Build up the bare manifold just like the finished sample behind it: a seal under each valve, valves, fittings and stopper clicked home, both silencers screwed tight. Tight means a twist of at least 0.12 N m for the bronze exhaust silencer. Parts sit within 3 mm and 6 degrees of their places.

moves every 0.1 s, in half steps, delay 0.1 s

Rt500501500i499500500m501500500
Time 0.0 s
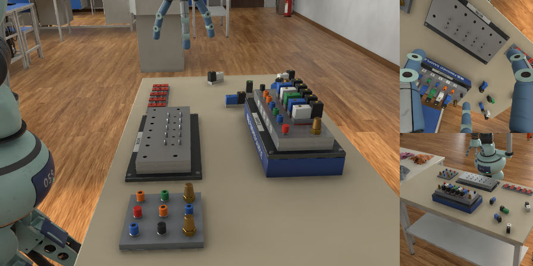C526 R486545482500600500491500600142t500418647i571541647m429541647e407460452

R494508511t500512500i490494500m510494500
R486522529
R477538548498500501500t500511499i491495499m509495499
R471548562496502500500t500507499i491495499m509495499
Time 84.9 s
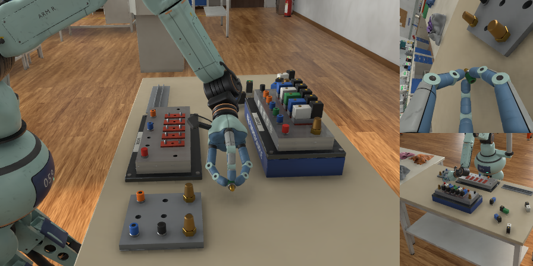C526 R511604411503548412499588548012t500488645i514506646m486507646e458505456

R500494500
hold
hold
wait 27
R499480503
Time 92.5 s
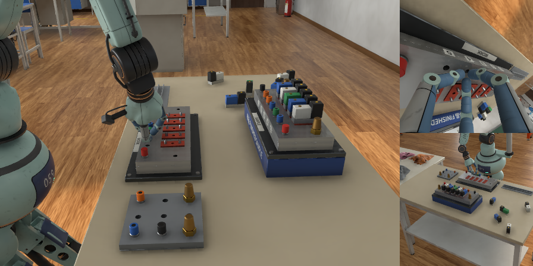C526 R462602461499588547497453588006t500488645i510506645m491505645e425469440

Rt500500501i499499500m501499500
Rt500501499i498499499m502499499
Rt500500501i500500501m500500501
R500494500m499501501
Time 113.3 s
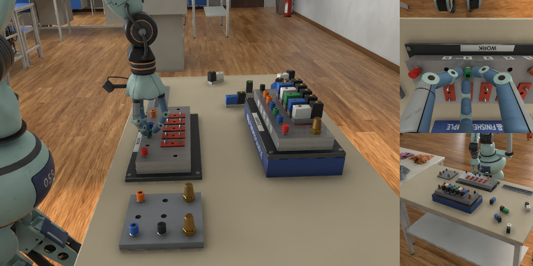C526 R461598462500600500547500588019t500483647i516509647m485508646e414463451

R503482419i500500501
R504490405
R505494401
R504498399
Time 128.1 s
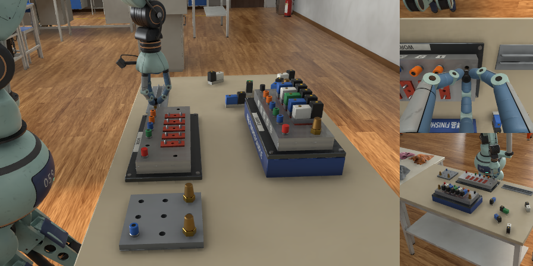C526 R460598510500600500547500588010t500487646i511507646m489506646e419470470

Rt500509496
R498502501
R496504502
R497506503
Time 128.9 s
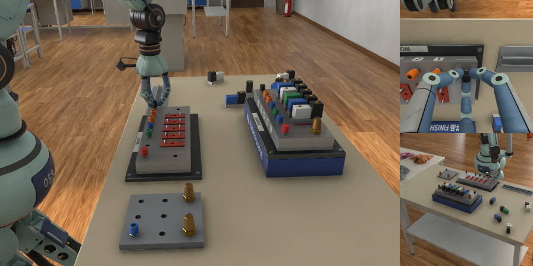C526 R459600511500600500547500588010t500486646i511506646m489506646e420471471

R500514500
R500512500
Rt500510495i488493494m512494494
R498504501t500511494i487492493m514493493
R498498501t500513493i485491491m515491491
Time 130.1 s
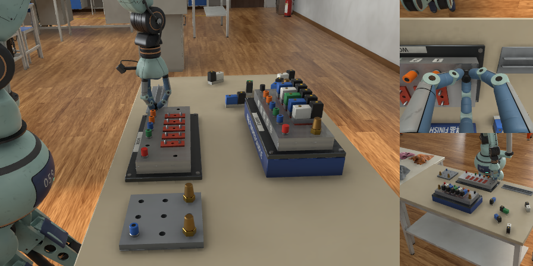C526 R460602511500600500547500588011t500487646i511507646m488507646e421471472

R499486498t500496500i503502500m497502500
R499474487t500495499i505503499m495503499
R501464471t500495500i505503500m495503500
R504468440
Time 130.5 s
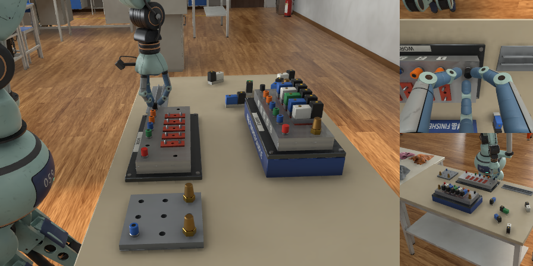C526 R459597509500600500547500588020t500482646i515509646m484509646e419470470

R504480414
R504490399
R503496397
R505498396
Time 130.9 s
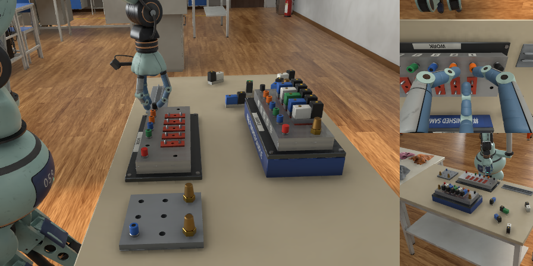C526 R460593490500600501547499588026t500479646i518511646m482511646e414465460

R505500396
R504500393
R504500394
R504500394
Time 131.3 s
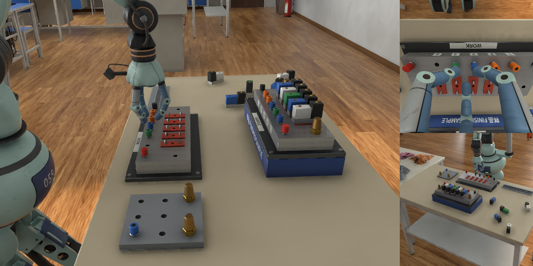C526 R461593467500600501547499588026t500479646i518511646m481511646e411462452

R504500394
R504500394
R504500394
R504502394
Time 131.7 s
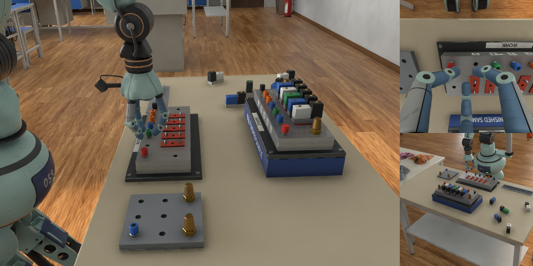C526 R462593443500600501547499588026t500479646i518511646m481511646e410461445

R504502394
R505500396
R504500394
R504502393
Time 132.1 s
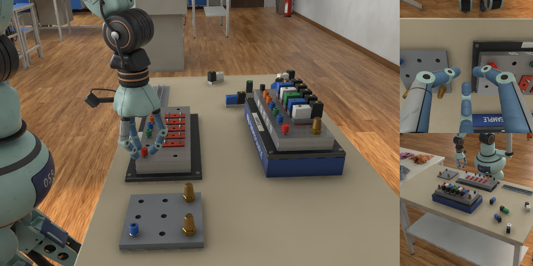C526 R463593421500600501547499588026t500479646i518511646m481511646e412462439

R505502392
R506502394
R505504396
R507510400
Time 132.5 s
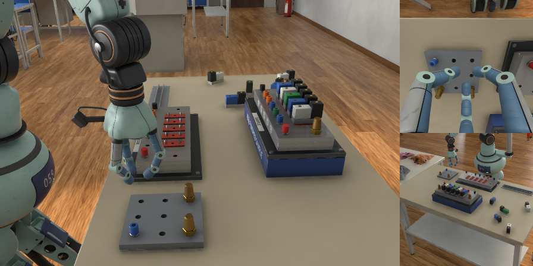C526 R464593397500600501547499588026t500479646i518511646m481511646e416465430

R505518407
R504528436
R503534464
R501524487
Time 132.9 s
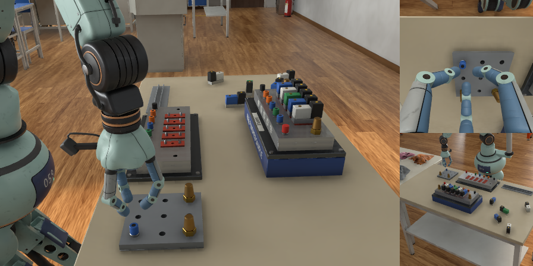C526 R465598380500600501547499588026t500479646i518511646m481511646e421470420

R500510496
hold
R500500500
R500502500
R500518500
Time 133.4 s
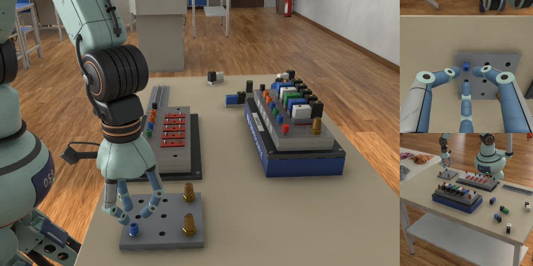C526 R465600379500600500547500588026t500479646i518511646m481511646e423472418

R500534500500502500500
R500538500
R499534498
R500520500
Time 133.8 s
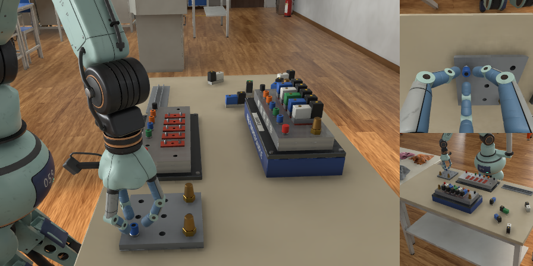C526 R465606379500600500548500588026t500479646i518511646m481511646e426475416

hold
hold
hold
Rt500504500i497498500m504498500
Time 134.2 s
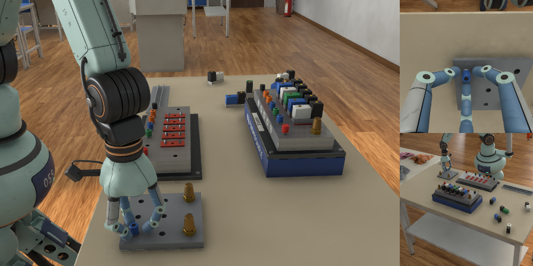C526 R465609379500600500548500588026t500479646i518511646m481511646e428476415

hold
Ri496498500m504498500
Rt500504500i496498500m504497500
Rt500504500i496498500m504498500
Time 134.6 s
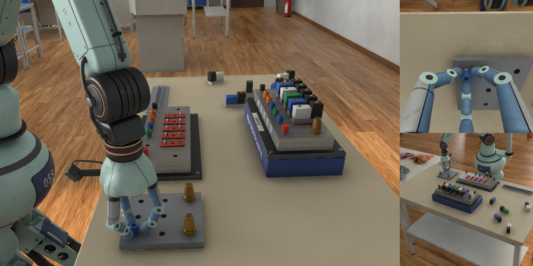C526 R465609379500600500548500588018t500483646i515509646m485509647e428476415

Ri496497500m504497500
Rt500499500i498499500m505497500
Rt500502499i496497498m504498498
Rt500508496i490494494m510494494
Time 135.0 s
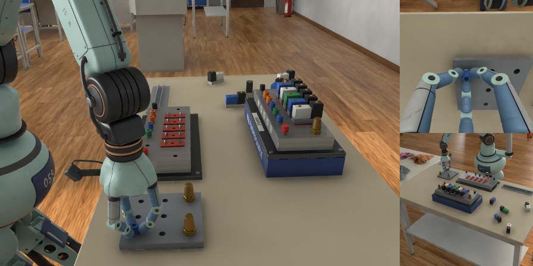C526 R465609379500600500548500588013t500485647i513508647m488506648e428476415

Rt500513494i485491490m515492490
R500490500t500510495i488494493m511494493
R500472500
R499452507t500509496
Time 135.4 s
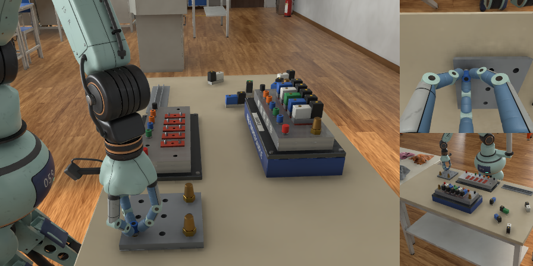C526 R465607379500600500548500588010t500486646i511507646m489506646e427476415

R498434522i489493494
R498432548
R497446577i489492493m512493493
R496468595t500511495i487492492m514492492
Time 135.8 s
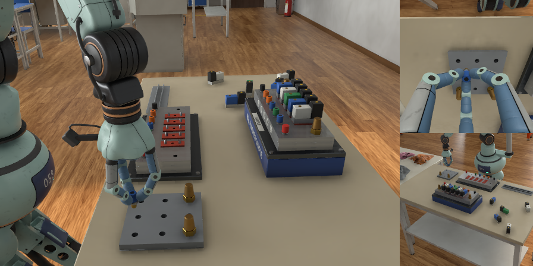C526 R464594387500600500548500588010t500487646i511507646m489506646e420468423

R497484603t500512494i485491491m515492491
R496494607t500513493i484490490m516491490
R495500608
R496500606
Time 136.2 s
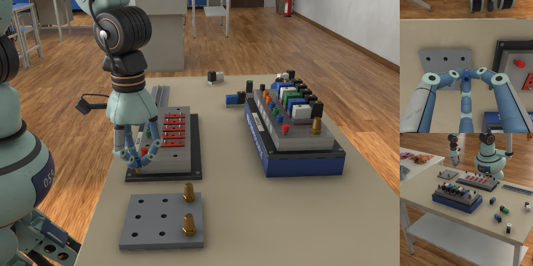C526 R463590410500600499548501588010t500487646i511507646m489506646e413463435

R496500607
R495502610
R495504608
R496510606
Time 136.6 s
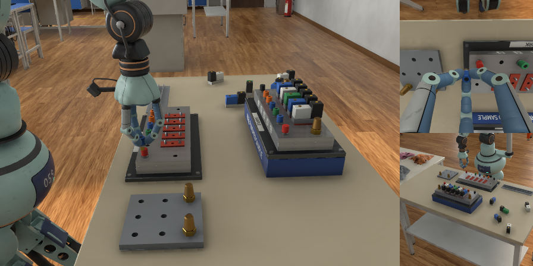C526 R462590433500600499548501588010t500487646i511507646m489506646e408461442

R497518594
R496526571
R499534539
R501532517
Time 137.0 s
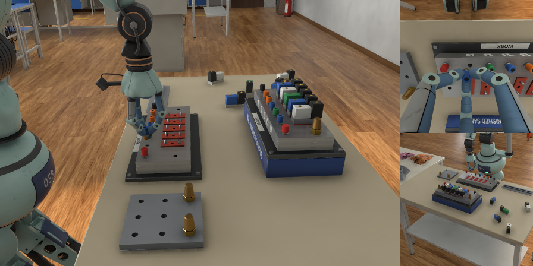C526 R461595451500600499548501588010t500487646i511507646m489506646e410461447

hold
hold
hold
hold
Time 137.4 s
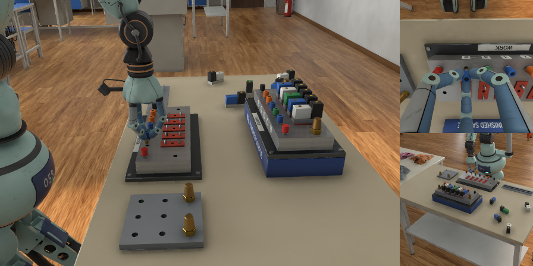C526 R461598452500600500548500588010t500487646i511507646m489506646e414463447

R500504500
R502506499
R502508499
R500510500
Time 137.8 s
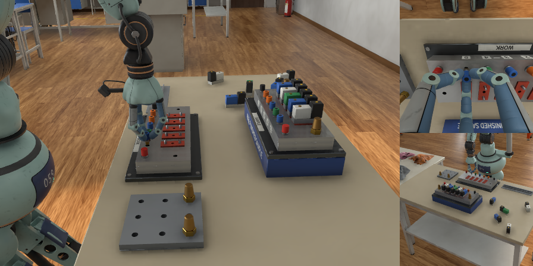C526 R462599452500600500548500588010t500487646i511507646m489506646e414463447

R498514501
R500514500
R500514500
R500514500
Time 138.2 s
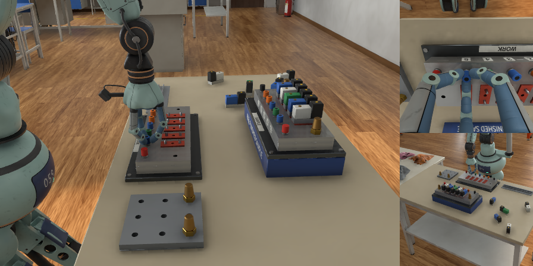C526 R462601452500600500548500588010t500487646i511507646m489506646e417464448

hold
hold
R500502500
R500496500
hold
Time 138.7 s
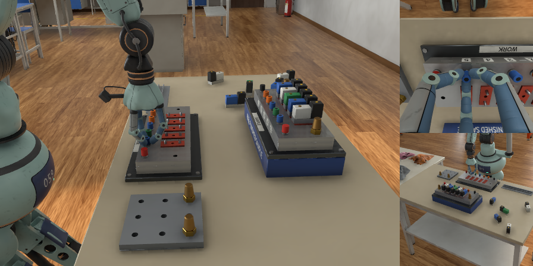C526 R462602452500600500548500588010t500487645i511507646m489506646e417465448

hold
Rt500509495i488493493m512493493
Rt500503499i496497498m504497498
R500494500t500499500i501500500m499501500
R501486497t500497500i503502500m497502500
R507472486t500495500i504502500m496502500
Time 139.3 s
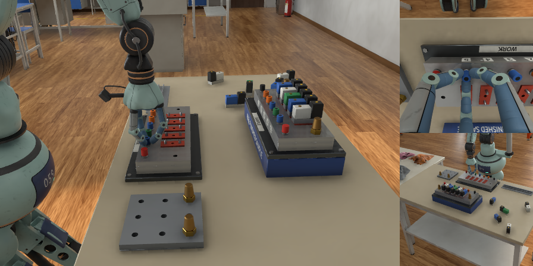C526 R462601452500600500548500588012t500486646i512507646m488506647e417464448

R516462472500498500500t500494500i505503500m494503500
R533468443500490500500m496503500
R547480420498480501500m497502500
R553492409498472501500
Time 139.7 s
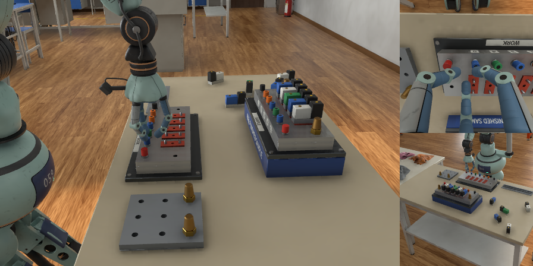C526 R465595445500600500545499589024t500480646i518510646m483509646e413463445

R553498407500466500500
R555500402500462500500
R556502404497464499500
R553506407497466499500
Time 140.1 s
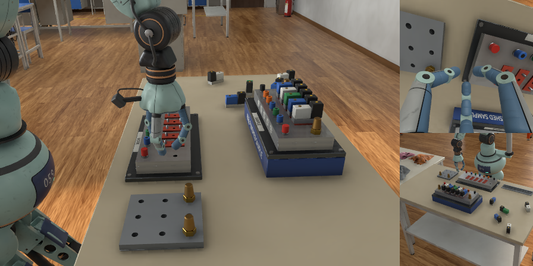C526 R477593425500600501522499598026t500479646i519511647m482510646e421467438

R549512415497472499500
R538524435497482499500
R523530460
R510520483499498498500
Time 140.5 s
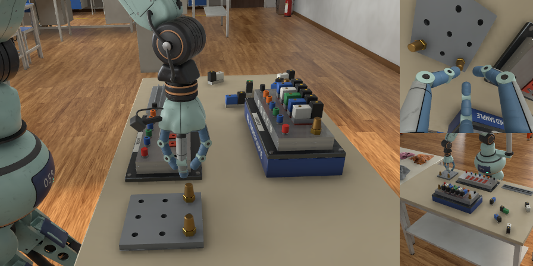C526 R488596407500600500502500600026t500479646i519511647m482510646e430473430

R502506495
hold
hold
R502518504
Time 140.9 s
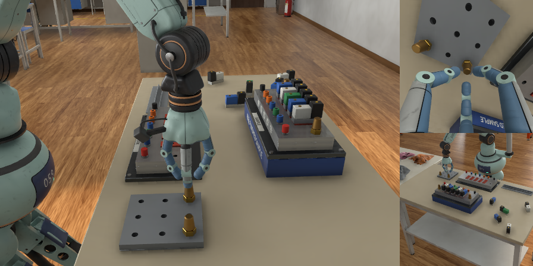C526 R489599404500600500501500600026t500479646i519511647m482510646e432475429

R502536504
R501540502
R501532502
R498518501
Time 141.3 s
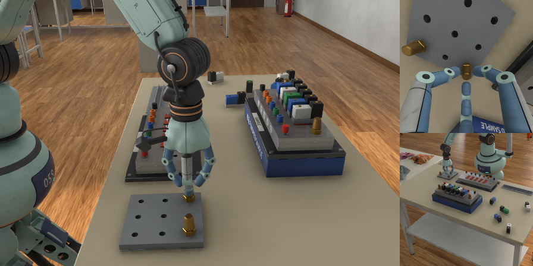C526 R489605405500600500501500600026t500479646i519511647m482510646e435478428

hold
R500500500
hold
Rt500504500i496498500m504498500
hold
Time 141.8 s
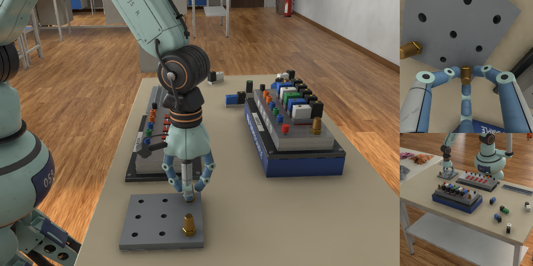C526 R489607405500600500501500600026t500479646i519511647m482510646e436479427

Ri496498500m504498500
Rt500504501i495497500m504498500
Rm504498500
Rt500499500i498499500m504498500
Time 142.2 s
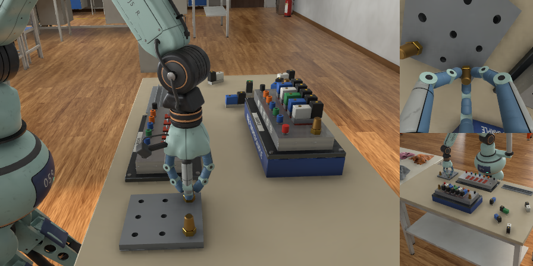C526 R489607405500600500501500600017t500483646i515508647m486508646e436479427

R500498500t500503498i496498498m503498498
R500482500t500509496i489494494m510494495
R498462505t500512495i486492492m512493493
R492450529m512493493
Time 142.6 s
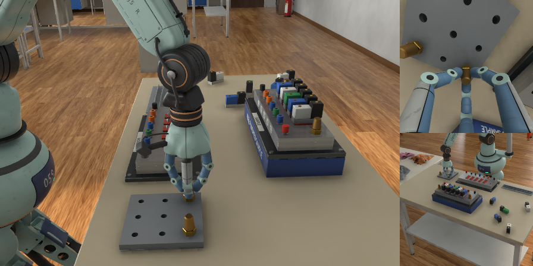C526 R489605405500600500501500600015t500484646i513508647m487507647e435478428

R485450558
R478464584i488492493
R475482597i487491492m513493492
R475494597501500502500t500512494i485490491m514492491
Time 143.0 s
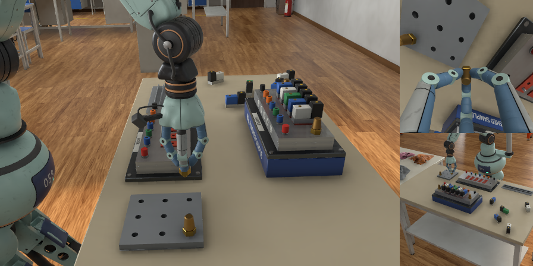C526 R486596417501600500501500600013t500485646i513508647m488507646e427471435

R475502588t500513493i483490489m516491490
R482506568t500514493i483489489
R487508547
R494506522t500511495i485491491m514492492
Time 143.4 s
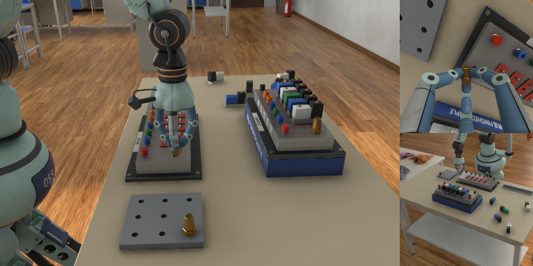C526 R481595436500600499501501600013t500485646i513507646m488507646e423468442

Rt500509496i488492493m511494494
hold
R500500500
hold
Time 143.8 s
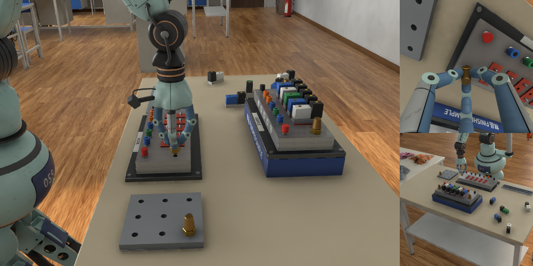C526 R480596438500600500501500600013t500485646i513507646m488507646e423468443

R501502502
R501504502
R500508500
R498510501
R498510501
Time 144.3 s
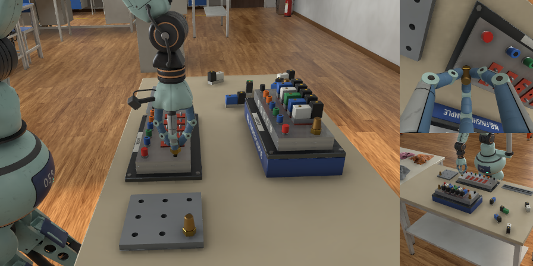C526 R480597439500600500501500600013t500485646i513507646m488507646e424468443

R500508500
R500506500
R500506500500504500500t500511495i487492493m512493493
R500506500500528500500t500512494i485491491m514492491
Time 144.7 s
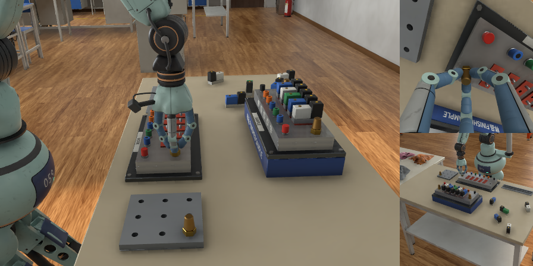C526 R480599439500600500501500600013t500485646i513507646m488507646e425469443

R500506500500554500500t500513493i484490490m515491490
R500506500500578500500t500514493i483490489m516490490
R500504500500596500500
R500504500500604500500
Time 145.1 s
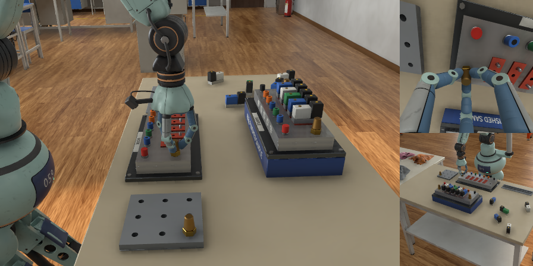C526 R480599439500600500536500593013t500485646i513507646m488507646e425469443

R500504500500604500500
R501504502500606500500
R501504502500602500500
R500504500500604500500
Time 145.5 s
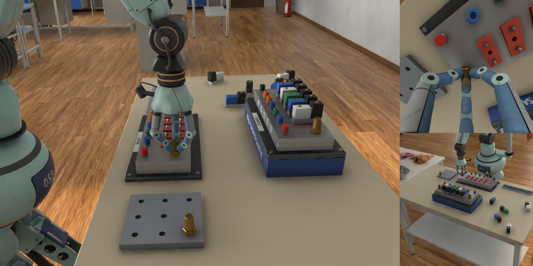C526 R480599439500600500592500540013t500485646i512507646m488507646e425469443

R499504503500604500500
R499504503499606498500
R501504502499606498500
R501504502500604500500
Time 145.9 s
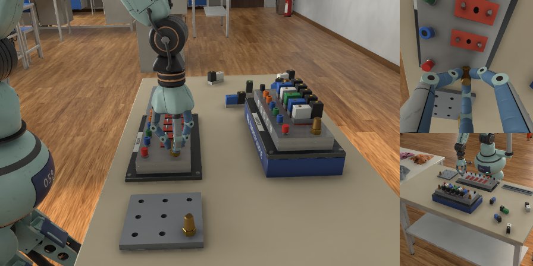C526 R480599438500600500593500464013t500485646i512507646m488507646e425469443

R501504502500602500500
R501504502500604500500
R501504502499606498500
R501504502499604498500
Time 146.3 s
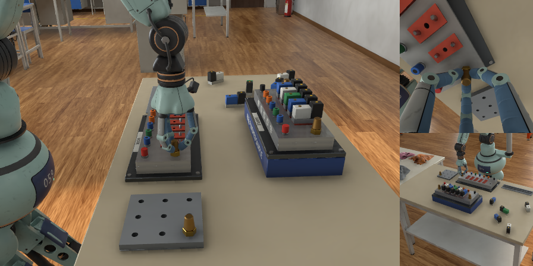C526 R480599438500600500540500408013t500486646i512507646m488507646e425469443

R501504502500604500500
R501504502500604500500
R501504502499606498500
R501504502499604498500
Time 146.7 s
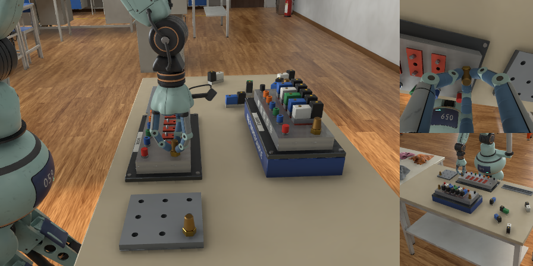C526 R480599439500600500464500407013t500486646i512508646m488507646e425469443

R501504502500602500500
R501504502500604500500
R501504502500598500500
R501504502500560500500
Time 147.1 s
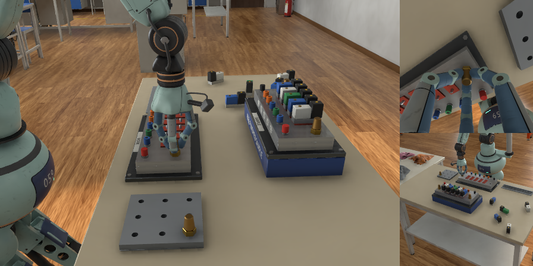C526 R480599439500600500409500460013t500486646i513508646m488508646e425469443

R500504500500522500500
hold
hold
R501504502500494500500t500507497i491494495m508494495
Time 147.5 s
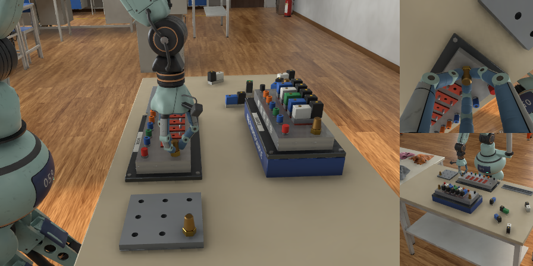C526 R480599439500600500401500485013t500486646i513507646m488507646e425469443

R501504502500484500500t500499500i499500500m501500500
R500504500500454500500t500498500i502501500m498501500
R500504500501422502500t500496500i503502500m497502500
R500504500501404502500t500495500i505502500m495503500
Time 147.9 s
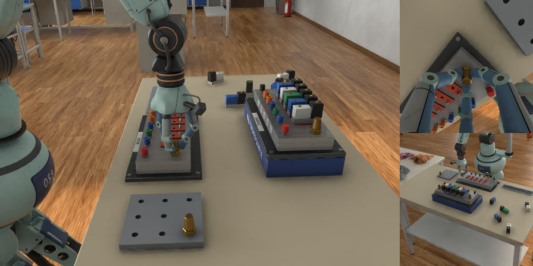C526 R480599439500600500405500469016t500484646i514509647m487508646e425469443

R500502500500394500500t500494500i505502500m494503500
R500500500500390500500t500497500m496502500
R500498500500390500500i502500500
R500500500500394500500
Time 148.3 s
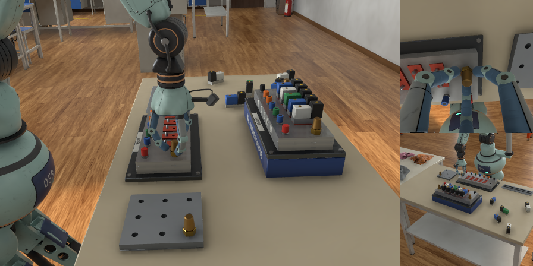C526 R480600439500600500455500411028t500478646i519511646m481511646e426469443

R500500500500390500500
R500500500501390502500
R500500500501390502500i499500500
R500500500500392500500
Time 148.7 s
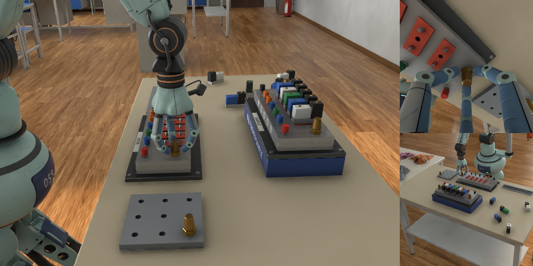C526 R480600439500600499535500406028t500478646i520511647m481511646e426469443

R500500500500390500500
R500500500501390502500
R502500499501392502500
R502500499500392500500
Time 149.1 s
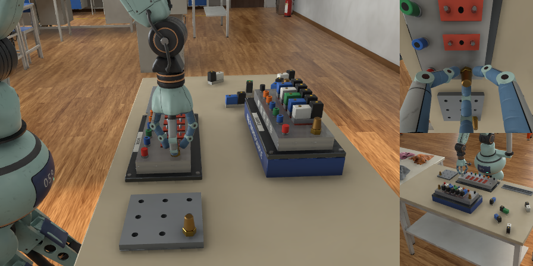C526 R480600439500600500593500462028t500478646i519511646m481511646e426469443

R500500500500392500500
R498500501501390502500
R500500500501392502500
R500500500500390500500
